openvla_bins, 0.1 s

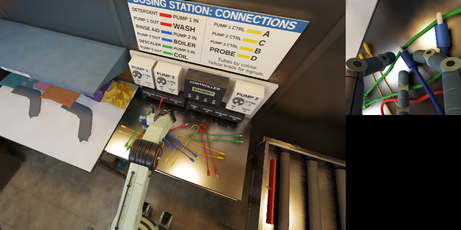R -200 49 1106, -69 14 71, 66 52 55, 30, tips 0 -22 147, 23 12 147, -19 11 147. Base. Camera 1909, -2 -48 -88

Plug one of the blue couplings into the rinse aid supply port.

128 128 129 127 128 128 55 128 128 128 128 128 128 128 128 128 128 128 128
